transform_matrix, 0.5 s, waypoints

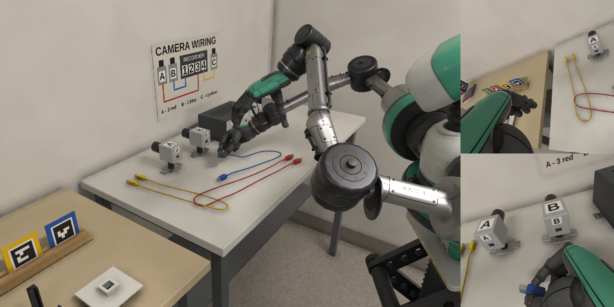R 623 -379 63, 47 60 -65, 66 -72 -19, 3, tips 16 33 124, 16 58 125, 7 44 66, -10 42 59, -21 41 53. L 491 -81 296, 0 0 -100, -100 0 0, 96, tips 15 12 123, 21 -106 124, 4 -106 125, -13 -107 122, -28 -104 102. Base. Camera 486 762 612, 9 -90 -43, -100 -10 0
right matrix: 0.584 0.664 0.468 0.623 0.344 -0.724 0.599 -0.379 0.736 -0.189 -0.651 0.063; gripper: 0.003; thumb: 0.016 0.033 0.124; index: 0.016 0.058 0.125; middle: 0.007 0.044 0.066; ring: -0.010 0.042 0.059; little: -0.021 0.041 0.053
left matrix: 0.001 -1.000 -0.001 0.491 -1.000 -0.001 0.000 -0.081 0.000 0.001 -1.000 0.296; gripper: 0.096; thumb: 0.015 0.012 0.123; index: 0.021 -0.106 0.124; middle: 0.004 -0.106 0.125; ring: -0.013 -0.107 0.122; little: -0.028 -0.104 0.102
base: 0.000 0.000 0.000

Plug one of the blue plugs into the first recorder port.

right matrix: 0.671 0.387 0.632 0.583 -0.245 -0.689 0.682 -0.452 0.700 -0.613 -0.367 0.073; gripper: 0.000; thumb: 0.018 0.043 0.121; index: 0.017 0.048 0.122; middle: 0.007 0.044 0.064; ring: -0.011 0.043 0.057; little: -0.021 0.042 0.052
left matrix: 0.001 -1.000 -0.001 0.491 -1.000 -0.001 0.000 -0.082 0.000 0.001 -1.000 0.296
